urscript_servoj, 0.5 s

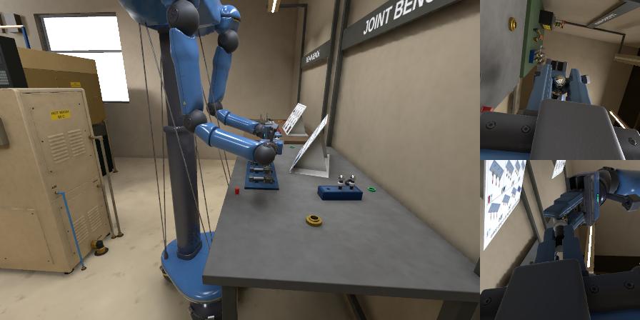R joints 8 -2 81 88 -99 78, 404 -41 190, -1 100 -1, -100 -1 0, 12. L joints -5 -21 97 102 -51 -18, 407 14 191, 57 -82 0, 0 0 100, 23. Torso joints 842. Base. Camera 568 -1009 424, -31 90 -31, 95 33 0
servoj([0.1475, -0.0327, 1.4057, 1.5286, -1.7218, 1.3656]) # right
rq_move(222) # right
servoj([-0.0904, -0.3747, 1.6970, 1.7756, -0.8977, -0.3181]) # left
rq_move(193) # left
set_torso([0.842])
set_base([0.000, 0.000, 0.0000])

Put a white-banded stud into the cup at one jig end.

servoj([0.1473, -0.0333, 1.4066, 1.5285, -1.7218, 1.3658]) # right
rq_move(254) # right
servoj([-0.0890, -0.3746, 1.6992, 1.7733, -0.8994, -0.3147]) # left
rq_move(152) # left
set_base([0.000, 0.000, -0.0003])
